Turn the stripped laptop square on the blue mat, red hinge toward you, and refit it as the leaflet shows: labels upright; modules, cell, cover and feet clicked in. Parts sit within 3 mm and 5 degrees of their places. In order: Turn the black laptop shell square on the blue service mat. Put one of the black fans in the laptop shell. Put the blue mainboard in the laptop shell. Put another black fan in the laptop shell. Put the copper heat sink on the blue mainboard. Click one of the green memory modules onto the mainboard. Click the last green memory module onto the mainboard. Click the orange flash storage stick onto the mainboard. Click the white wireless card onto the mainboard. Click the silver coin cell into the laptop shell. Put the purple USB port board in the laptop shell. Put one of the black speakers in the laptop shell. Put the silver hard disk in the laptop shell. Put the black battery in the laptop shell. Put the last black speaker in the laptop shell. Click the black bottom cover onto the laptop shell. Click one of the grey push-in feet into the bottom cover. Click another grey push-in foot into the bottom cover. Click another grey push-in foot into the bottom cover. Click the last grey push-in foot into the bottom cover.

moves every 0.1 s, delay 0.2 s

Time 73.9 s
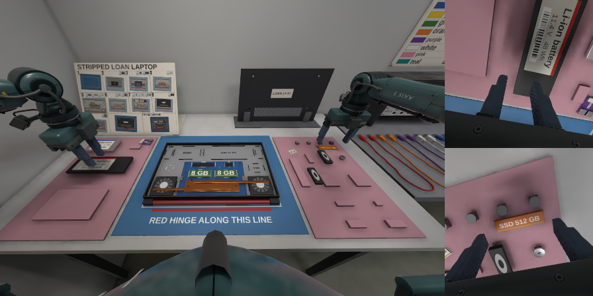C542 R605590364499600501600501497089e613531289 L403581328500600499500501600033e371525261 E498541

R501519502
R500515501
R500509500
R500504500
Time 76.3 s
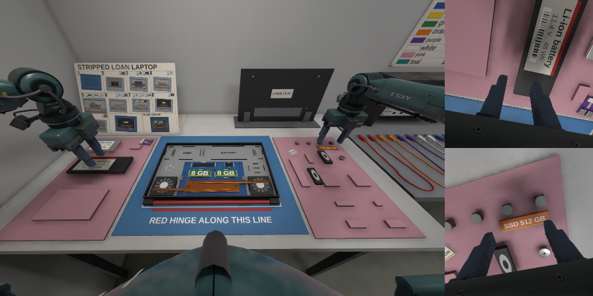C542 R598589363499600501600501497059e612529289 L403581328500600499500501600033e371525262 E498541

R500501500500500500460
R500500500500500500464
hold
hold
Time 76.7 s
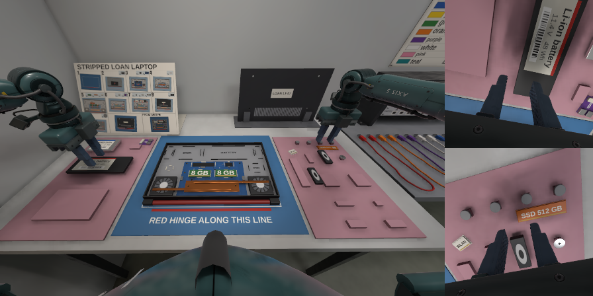C542 R595588363500600501600500497027e612529289 L403581328500600499500501600033e371525261 E498541

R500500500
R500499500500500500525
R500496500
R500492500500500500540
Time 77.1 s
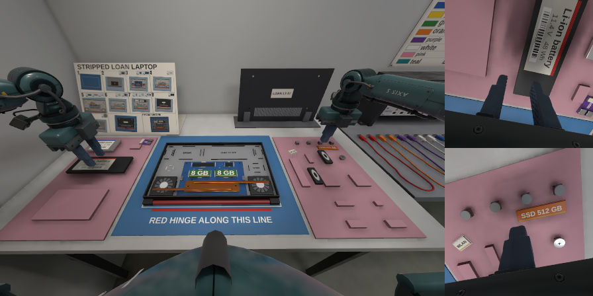C542 R595588363499600500600501497000e612529289 L403581328500600499500501600033e371525262 E498541

R500491500500500500540
R500492500500500500540
R500493500500500500540
R500495500500500500540
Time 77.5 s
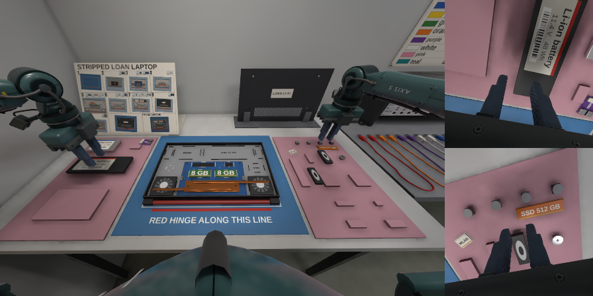C542 R595586363499600500600501497026e612528289 L403581328500600499500501600033e371525262 E498541

R500497500500500500540
R500499500500500500536
hold
hold
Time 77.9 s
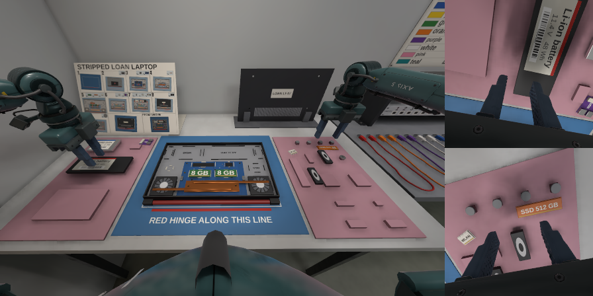C542 R595584363499600500600501497062e612527289 L403581328500600499500501600033e371525261 E498541

R500500500
hold
hold
R502501501500492500495
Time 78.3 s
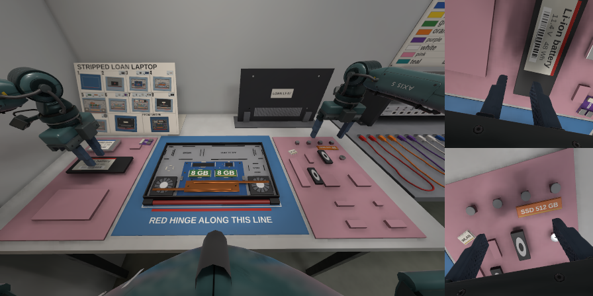C542 R595583363499600500600501497089e612527289 L403581328500600499500501600033e371525261 E498541

R504503501500483500485
R506504501500474500500
R508505501500468500486
R508506501500466500500
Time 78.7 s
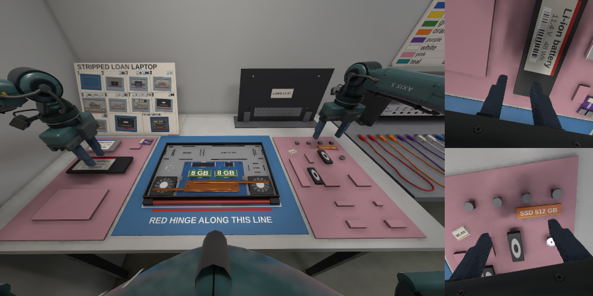C542 R597584363499600500599500514074e612528289 L403581328500600499500501600033e371525261 E498541

R508506501500465500490
R508505502500465500500
R509505502500465500490
R508506501500465500500
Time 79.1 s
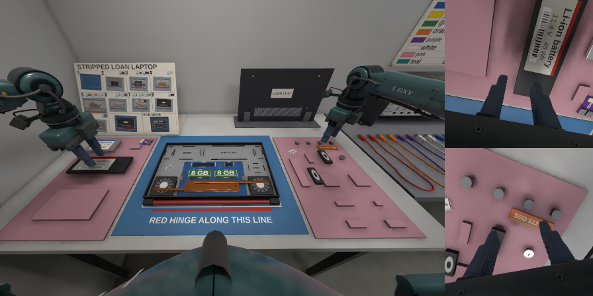C542 R600587364499600501576500566055e612530289 L403581328500600499500501600033e371525261 E498541

R508506501500465500490
R508505502500465500500e499500501
R508505502500467500495
R506504501500473500500
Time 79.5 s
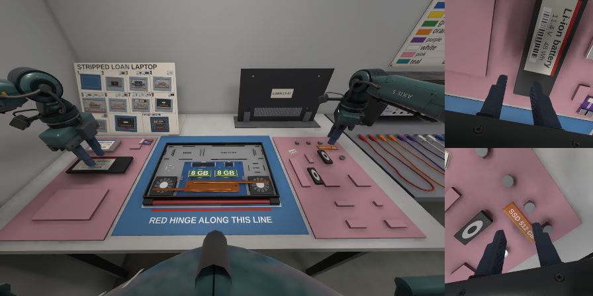C542 R603589364499600501539500592036e613531289 L403581328500600499500501600033e371525261 E498541

R504503500500481500500
R503502500500490500500
hold
R500500500
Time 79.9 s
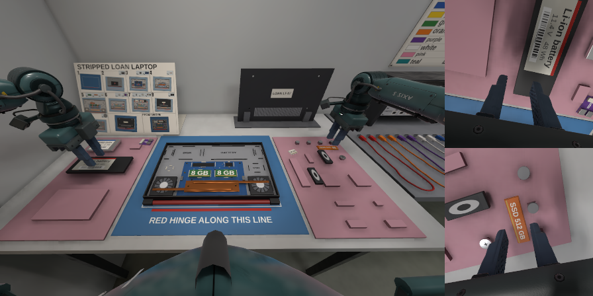C542 R606590364499600501505499600032e612532289 L403581328500600499500501600033e371525261 E498541

R500500500500500500500
hold
hold
R499509500
R499517500
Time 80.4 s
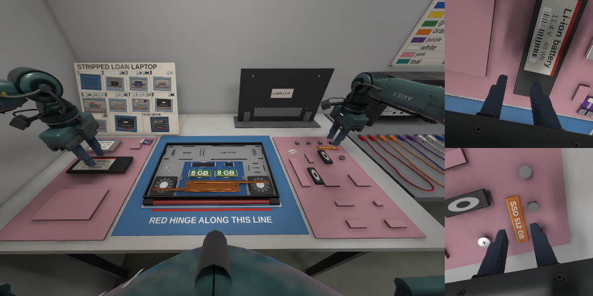C542 R606591364499600501503499600032e612532289 L403581328500600499500501600033e371525261 E498541

R499519500
R500515500
R500509500
hold
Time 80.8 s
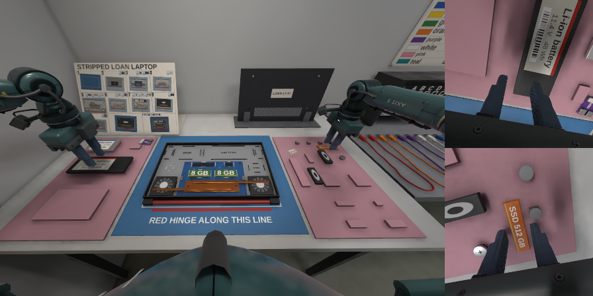C542 R606597364499600501503499600032e612534290 L403581328500600499500501600033e371525261 E498541

R500501500
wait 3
R500500500500500501469
hold
hold
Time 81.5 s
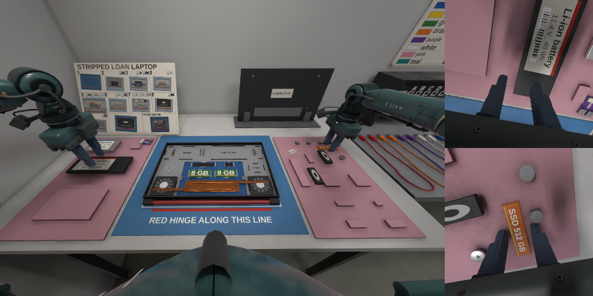C542 R606599365499600501503499600032e612535290 L403581328500600499500501600033e371525261 E498541

hold
hold
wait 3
R499485500
R494471499
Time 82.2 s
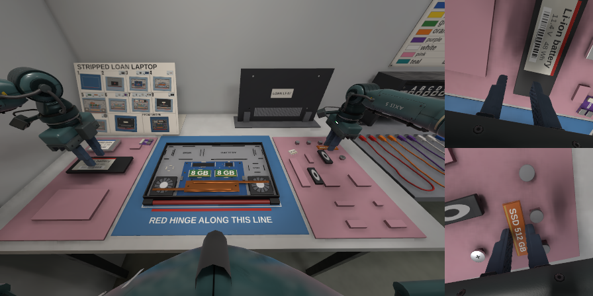C542 R606599365499600501503499600019e612535290 L403581328500600499500501600033e371525261 E498541

R474472495
R454483490
R441492488e496490503
R438497487500499500500
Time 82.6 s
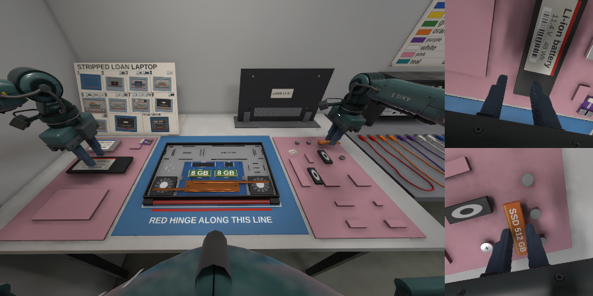C541 R601590364498600501504499600019e613532289 L403581328500600499500501600033e371525262 E498541

R437500487
R436501487
R436500487
R436500487499499501500
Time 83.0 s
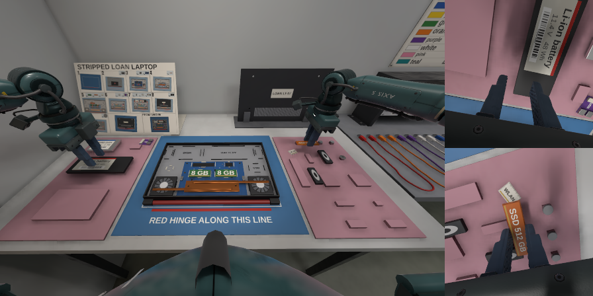C542 R575588358499600501503499600019e610529291 L403581328500600499500501600033e371525262 E498541

R436500487e473494520
R436500488e469494521
R437500488e467495520
R437500487500499500500e464495519
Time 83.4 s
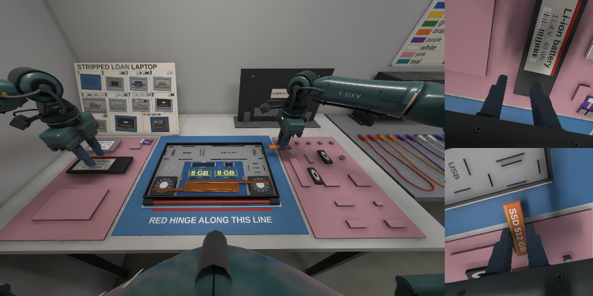C542 R544588352499600500502500600019e597526301 L403581328500600499500501600033e371525261 E498541

R437500487e460496518
R436500487e456498517
R437500487500499501500e453499515
R437500487
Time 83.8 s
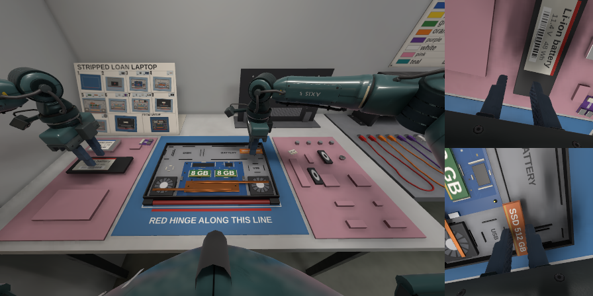C542 R521588347499600500501500600019e585525308 L403581328500600499500501600033e371525262 E498541

R438500488
R441502488
R460509492
R480516496
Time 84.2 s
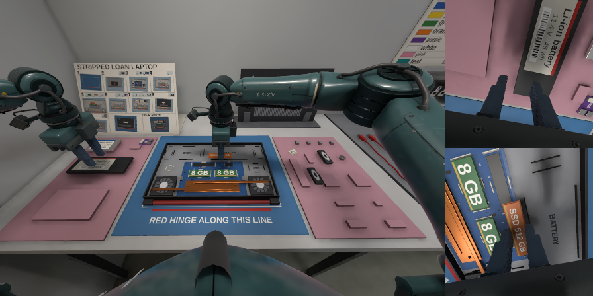C542 R490588341499600499500501600019e558526313 L403581328500600499500501600033e371525262 E498541

R494514499
R499506500
hold
hold
